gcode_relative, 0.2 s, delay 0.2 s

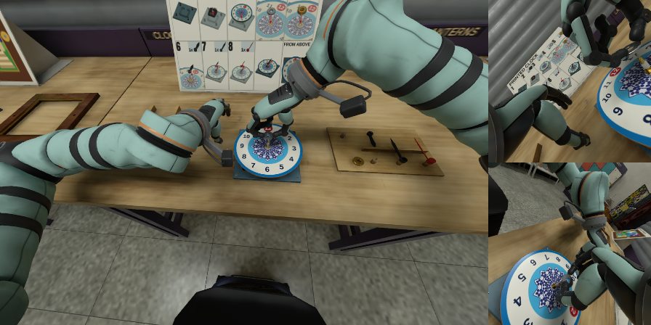R 511 -7 64, 0 -1 -100, -8 100 -1, 9, tips 14 23 91, 15 52 92, 6 38 54. L 561 102 39, 40 -5 -91, -91 13 -40, 60, tips 13 -3 104, 18 -75 105, 4 -75 105. Base. Camera 272 10 330, 54 8 -84, 10 -99 -4

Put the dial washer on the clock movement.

T1 G91 G1 X-0.8 Y-0.9 Z-1.6 A0.0 B0.0 C0.0 S0.0
T2 G91 G1 X0.0 Y0.0 Z0.0 A0.0 B0.0 C0.0 S59.8
